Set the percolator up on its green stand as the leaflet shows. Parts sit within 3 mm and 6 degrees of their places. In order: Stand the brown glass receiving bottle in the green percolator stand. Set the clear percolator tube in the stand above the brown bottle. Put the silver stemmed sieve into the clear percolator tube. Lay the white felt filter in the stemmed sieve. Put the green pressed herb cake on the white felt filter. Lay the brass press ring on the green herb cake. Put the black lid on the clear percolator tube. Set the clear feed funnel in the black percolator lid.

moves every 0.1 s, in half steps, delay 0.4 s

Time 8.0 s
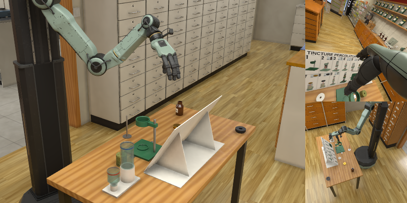C523 R524621629515599494536489408115t519487648i527625649m505626650r484626645e435623668

hold
Rm500498500
Ri497500500m500477498r500488501
Ri495500500m501448482r500451492
Ri493500499m502436455r502430465
Rm502455450r503442438
Rm502481466r503474446
Rm501496487
Rm500499493r500500492
Rm500500494
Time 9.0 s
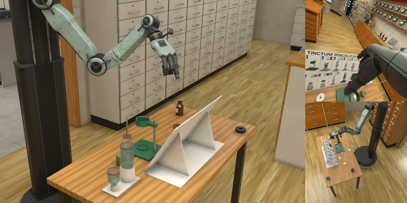C523 R524621629515599494536489408086t519487647i521622649m506562617r484561623e435623668

R494498492508500502500
R486494480518498508500
R473488462518496508500
R457484445
R451482441502500500500
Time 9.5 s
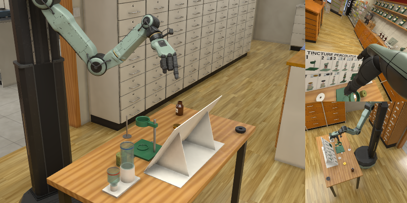C523 R524621629514599495537490407080t520487647i520621650m508553591r486548580e435623668

R453484447
R463488459
R476492472
R486496482
R492496488
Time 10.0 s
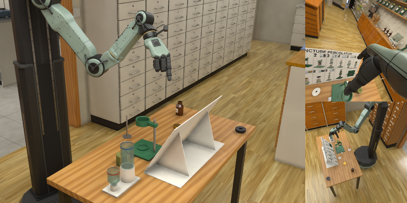C523 R515618618511599504538500407080t520487647i520621650m508553590r486548580e435622659

R494498494
hold
hold
hold
hold
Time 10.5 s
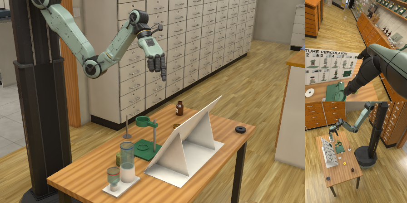C523 R509615611511599504538500407080t520487647i520621650m508553590r486548580e432623654

B500500503
B500500508
B500500513
B500500518
B500500522
R502500502 B500500527
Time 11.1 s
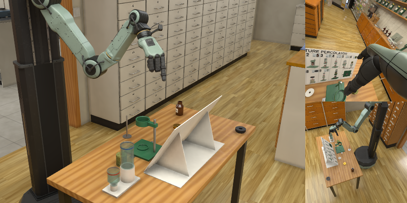C523 R509616611511599504538500408080t520487647i520621650m508553590r486548580e432623655

B500500532
B500500536
B500500540
B500500544
R500498502 B500500548
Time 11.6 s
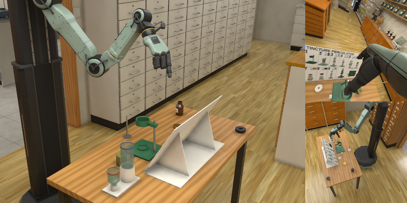C523 R515616622510599505545500411080t520487647i520621650m508553590r486548580e435623660

B500500551
B500500555
B500500558
B500500560
B500500562
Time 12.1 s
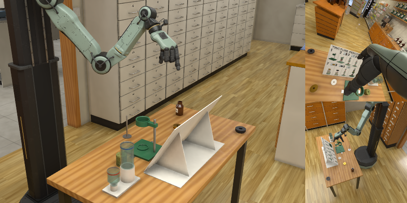C523 R524615648509599506559500419080t520487647i520621650m508553590r486548580e439622672

B500500564
B500500566
B500500567
B500500568
B500500569
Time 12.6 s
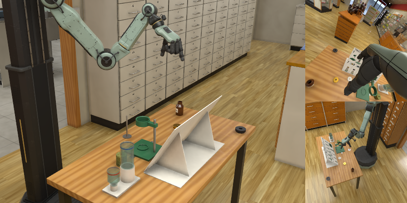C523 R529615690507599508577500436080t520487647i520621650m508553590r486548580e442622690

B500500569
B500500569
B500500569
B500500568
B500500566
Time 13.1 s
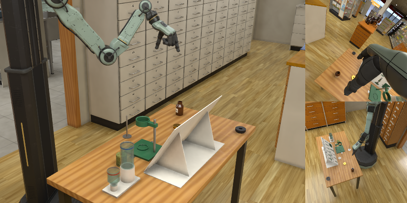C523 R524615734505599510591500459080t520487647i520621650m508553590r486548580e439622711

B500500565
R500500500 B500500563
B500500561
B500500558
B500500555
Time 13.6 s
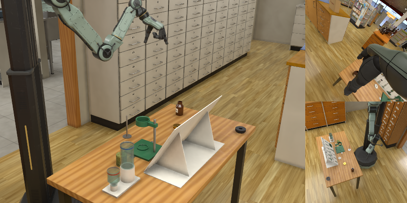C523 R507615775502599511599500484080t520487647i520621650m508553590r486548580e431622731

R500500498 B500500553
B500500549
B500500545
B500500541
B500500538
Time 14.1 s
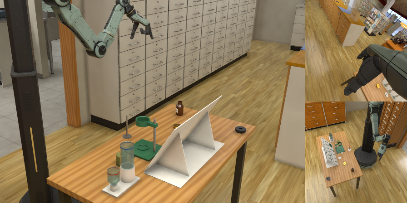C523 R484615806500599511600500507080t520487647i520621650m508553590r486548580e420622746

B500500533
B500500528
R502500498 B500500524
B500500520
B500500514
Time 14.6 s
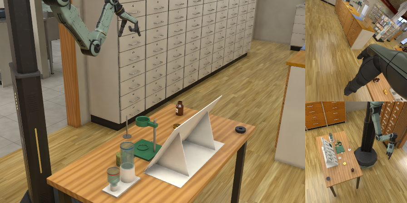C523 R464615824498599511597500523080t520487647i520621650m508553590r486548580e410622755

R502500498 B500500509
hold
hold
hold
R508506490502504500500t500502501i500498500
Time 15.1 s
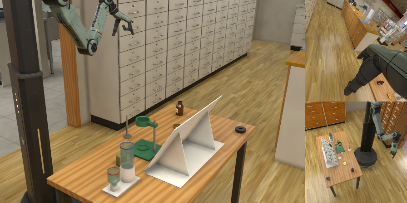C523 R453615832497599511595500530080t520487647i520621650m508553590r486548580e404622759

R516516476504508502500t500506501i500495500
R531528458506512502500t500509501i500493500
R543538443510518502500t500511501i500495499
R551546433512522502500t500509500
R555552425512524502500t500506499i500495499
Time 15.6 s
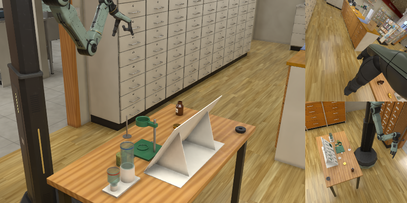C523 R454616831497599511596499530079t520487648i520619650m508553590r486548580e404623758

R557554423514526502500t500504498i500493499
R555552425514526500500t500507500i500491500
R555554425512526498500t500509500i500496500
R553554425512526498500t500511500i500495500
R555552425514526498500t500502500r500500499
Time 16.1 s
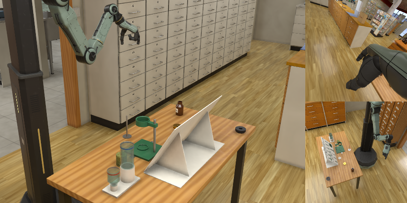C523 R468629813497597523600500510058t520502649i520607650m508553590r486548580e404631743

R555552425514526496500t500510500i500486499m500500497r500500497
R555554425512526496500t500501500i500498500m500499500r500500499
R555554425512526496500t500503500i500498500m500500501
R555554425512526494500t500499500i500505500r500500501
R553554425512526492500r500500501
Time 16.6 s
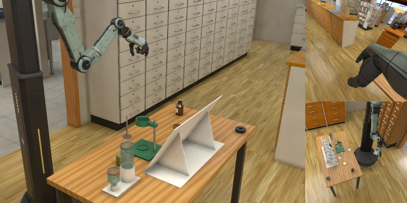C523 R482642795504594534599501488043t520513649i520598650m508553590r486548580e400639725

R553554425512526492500
R555554427510526492500
R555554427510526492500
R553556427510526492500
R555554427510526492500
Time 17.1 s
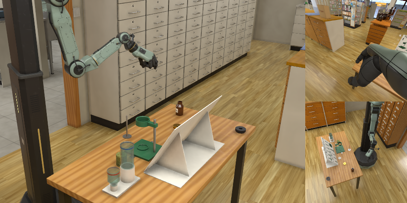C523 R500658772518588544592501462039t520516649i520596650m508553590r487548579e394642713

R555554427510526490500
R555554427510528488500
R553554427508528490500
R555552429508526490500
R553552431508526488500
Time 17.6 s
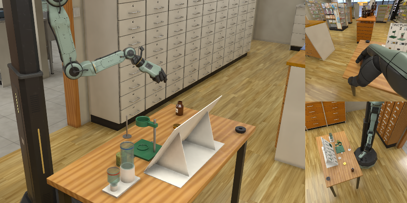C523 R514672754532582547582501443039t520516649i520596650m508553590r486548580e391643708

R545546441506522490500
R537534455504518492500
R527524468502514494500
R518514480500510496500
R512508488
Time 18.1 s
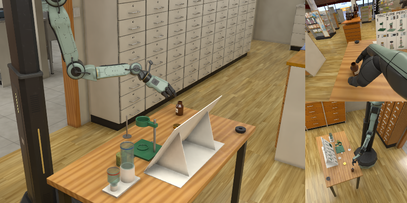C523 R532688732552573545564501423039t520516649i520596650m508553590r487548580e396642707

R506506492500504498500
hold
hold
hold
hold
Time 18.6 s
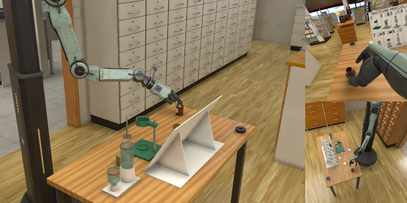C523 R538693725559569541557500418039t520516649i520596650m508553590r487548580e401641707

hold
R506510504
R514522508
R522534512
R524546514
R524546514
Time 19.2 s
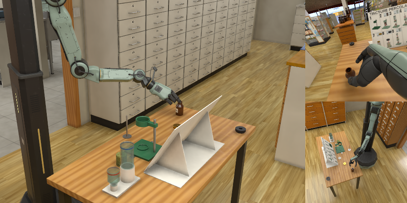C523 R538693724560569541556500417039t520516649i520596650m508553590r487548580e401641707

R518538510
R510526506
R504516504
hold
hold
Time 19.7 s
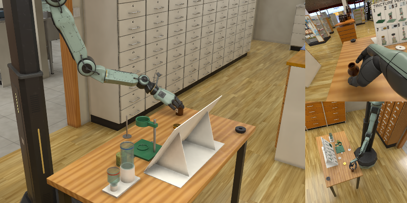C523 R544704728560569541556500417039t520516649i520596650m508553590r487548580e411638710

hold
R500502500t500502500i500498500
Rt500505500i500495500
hold
Rt500504500i500496500
Rt500504500i500496500
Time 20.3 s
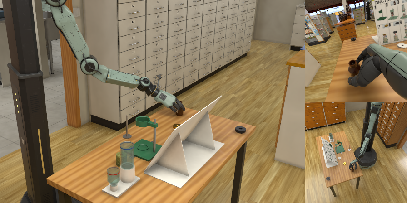C523 R545707729560569541556500417039t520516649i520596650m508553590r487548580e414637711

Rt500504500i500496500
Rt500504500i500496500
Rt500504500i500496500
Rt500505500i499501500
Rt500504499i500497499m500500499
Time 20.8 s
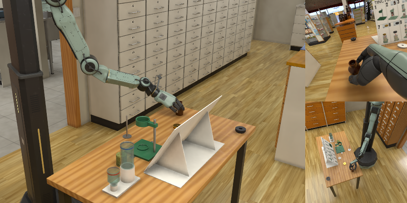C523 R545707729560569541556500417031t520521649i520590650m508553590r487548580e415637711

Rt501508498i501492498m500500496r500500497
Rt501511498i502486498r500500496
Rm500500496
Rt501511498m500500496r500500497
Rt501512498m500500496r500500497
Ri501489498m500500496r500500497
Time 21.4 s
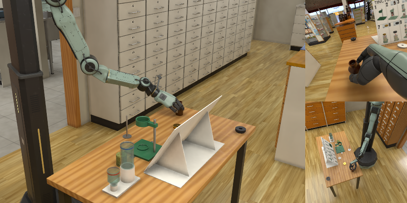C523 R545707729560569541556500417025t520526648i520588649m508553587r487548578e414637711

Rm500500496r500501497
R500496500m500500496r500501497
R500486500
R500474498m500501497r500501497
R498452486500502500500
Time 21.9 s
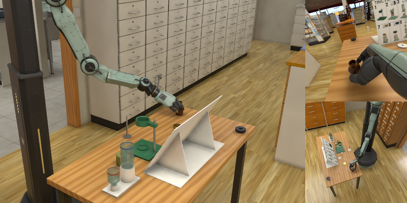C523 R545707729560569541556500417024t519526649i520587650m508553581r487548573e415637711

R496434472500504500500
R491424458500506500500r500502499
R487420446500508500500
R479424440500510500500
R471430434500512500500
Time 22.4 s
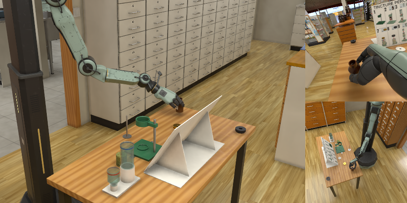C523 R545699727560569540555500417025t519526649i520587650m508554576r486550569e412638710

R465436431500514498500
R459444429500518498500
R451454425500522500500
R445462425500524500500
R441474423498526500500
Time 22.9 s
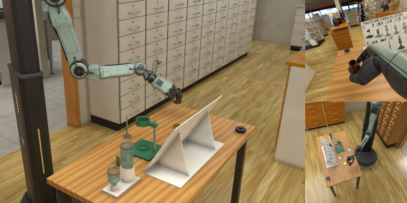C523 R540680712563570535549500413025t519526649i520587650m508554576r486552568e401641706

R437486423498528500500
R433496425500530500500
R431504429500532500500
R431514431498530500500
R431522431498530500500
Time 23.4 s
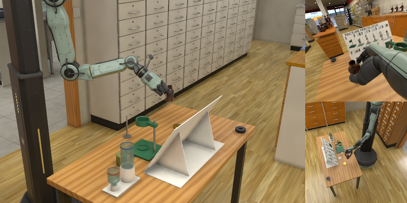C523 R525668689569569520528500404025t519526649i520587650m508554576r486552568e390643703

R431528431500530498500
R431534433500530500500
R435542435498528500500
R439546435498526500500
R443552435498522500500
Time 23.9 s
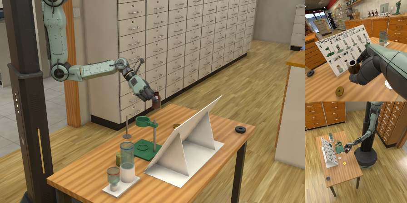C523 R508670671572569502503500400025t519526649i520587650m508554576r486552568e377644702

R449556433498520500500
R457560429500514500500
R469560425500508500500
R489556420498498502500
R511548420498488502500
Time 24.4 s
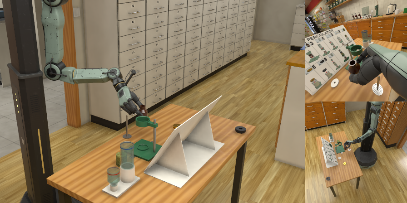C523 R489683649571569484477500403025t519526649i520587650m508554576r486552568e368643704

R523534432500482500500
R527518450500482500500
R521508466498486500500
R514502480498490500500
R510500488
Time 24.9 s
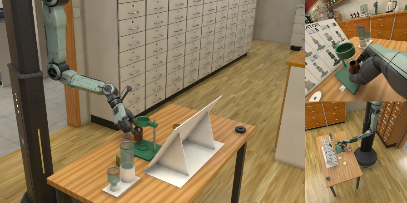C523 R486698629571569486480500402025t519526649i520587650m508554576r486552568e372643705

R506500492500498500500
hold
hold
hold
R500506500
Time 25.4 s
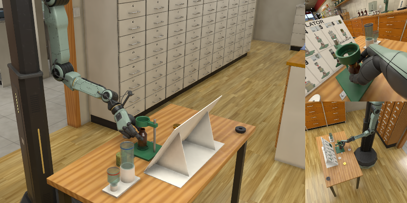C523 R490700622572569493490500401025t519526649i520587650m508554576r486552568e379644702

R502514500
R502514500
R502512500
R500512500
R500510500
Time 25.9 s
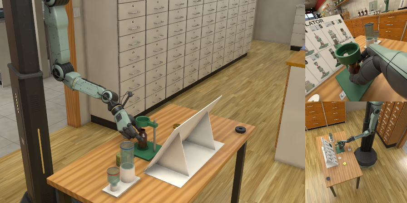C523 R490701622572569493490500400025t519526649i520587650m508554576r486552568e379644702

hold
hold
hold
Rt501506499i501494499
Rt499500500i500499500
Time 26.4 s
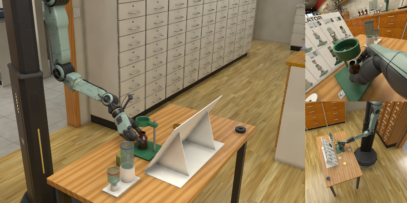C523 R491704622572569493490500400025t519526649i520587650m508554576r486552568e380644701

R498498500t500499500i500501500
hold
R500500500t500499500i500501500
Ri500501500
Rt500495500i500505500m500500501r500500501
Rt500492500i500508500m500499506r500498505
Rt501492500i500507500m500500507r500497508
Rm500500507r500497508
Rt500498500m500500507r500499506
R498500500m500499506
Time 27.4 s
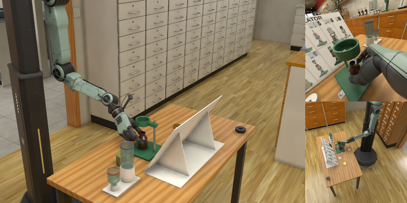C523 R491704622572569493490500400032t519521649i520592650m508554577r486552568e380644701

R486496502t500497500i500504500r500500502
R472492502t500496500i500505500
R456484497m500500501
R444474489500504500500r500500501
R445456467500510500500
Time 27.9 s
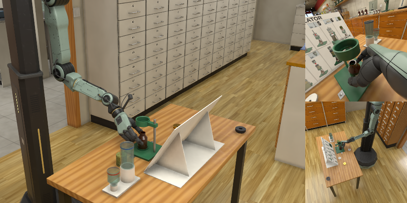C523 R490704622572569493490500400041t519515649i520597650m508552588r487549578e380644701

R453442445500514500500
R465434431500514500500
R475430426498514500500
R483430422498516500500
R489430422500518500500
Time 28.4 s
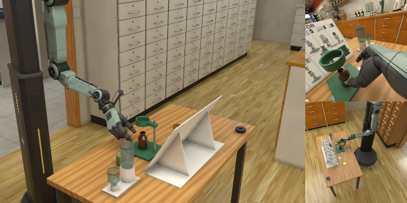C523 R478697618572569491487500401047t519511649i520602650m508552590r487549580e373643707

R493430422500518500500
R495430420500518500500
R497430418500518500500
R497432420498518502500
R495432422498518502500
